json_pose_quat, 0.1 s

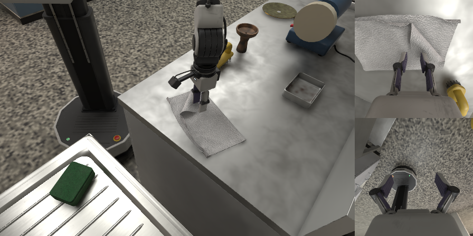R 680 -247 99, 0 0 -100, 0 -100 0, 96. L 501 572 34, 2 0 -100, -93 -37 -2, 32. Camera 992 463 566, -63 5 -78, 4 100 3
{"right": {"position": [0.680, -0.247, 0.099], "rotation": [0.001, 1.000, 0.000, -0.001], "gripper": 0.096}, "left": {"position": [0.501, 0.572, 0.034], "rotation": [0.008, -0.827, 0.562, -0.008], "gripper": 0.032}}

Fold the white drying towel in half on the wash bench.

{"right": {"position": [0.679, -0.247, 0.099]}, "left": {"position": [0.500, 0.574, 0.028], "rotation": [0.006, -0.824, 0.566, -0.002]}}
